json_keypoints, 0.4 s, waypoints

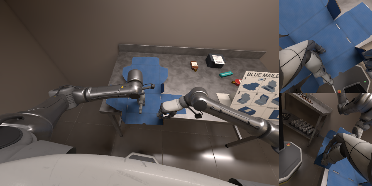R 398 -86 66, -14 13 -98, -11 98 15, 0, tips 19 44 119, 21 60 119, 7 47 73, -11 44 65. L 452 50 56, -59 -17 -79, -80 -5 60, 104, tips 9 10 133, 24 -110 136, 7 -113 135, -11 -113 131. Base. Camera 119 11 679, 58 10 -81, 17 -99 0
{"right": {"points": [415.4, -101.7, 183.6, 399.1, -95.4, 64.5, 397.0, -75.7, 67.5], "thumb": [18.8, 43.8, 119.0], "index": [20.8, 59.9, 118.6], "middle": [7.1, 47.3, 72.9], "ring": [-10.7, 44.0, 64.9]}, "left": {"points": [522.2, 69.9, 150.8, 402.6, 46.8, 92.7, 501.3, 53.2, 18.4], "thumb": [8.8, 9.8, 133.1], "index": [24.5, -109.5, 135.7], "middle": [6.8, -113.0, 134.6], "ring": [-11.2, -112.8, 131.2]}, "base": [0.0, 0.0, 0.000]}

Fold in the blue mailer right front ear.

{"right": {"points": [421.3, -109.0, 173.1, 404.2, -103.8, 54.0, 402.0, -84.1, 56.9], "thumb": [17.8, 49.8, 117.0], "index": [20.8, 51.9, 116.6], "middle": [7.1, 47.2, 71.9], "ring": [-10.7, 44.8, 63.8]}, "left": {"points": [523.8, 70.4, 135.4, 401.1, 47.1, 84.1, 495.8, 52.3, 4.6], "thumb": [8.6, 9.7, 133.4], "index": [24.7, -112.3, 134.6], "middle": [5.2, -132.9, 131.7], "ring": [-11.5, -113.5, 131.6]}, "base": [0.1, 0.1, 0.000]}
